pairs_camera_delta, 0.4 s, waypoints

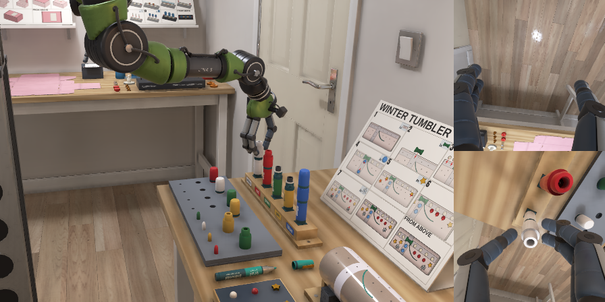R 88 -11 1290, -2 94 33, -68 22 -69, 34, tips 0 -26 145, 12 25 146, -12 25 146. L -477 -364 1859, -2 94 33, -93 10 -35, 126, tips 0 75 145, 12 -74 147, -12 -74 147. Base. Camera 519, 2 -94 -33

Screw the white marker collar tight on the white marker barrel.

R: position x=-1 y=+0 z=-2 rotation rx=+0.0 ry=-0.9 rz=-0.3 grip=+4 thumb thumb_x=+0 thumb_y=-2 thumb_z=+0 index index_x=+0 index_y=+2 index_z=+0 middle middle_x=+0 middle_y=+2 middle_z=+1 | L: position x=+0 y=+0 z=+0 rotation rx=+0.1 ry=+0.0 rz=+0.0 | base forward=+0 left=+0 turn_left=+0.0
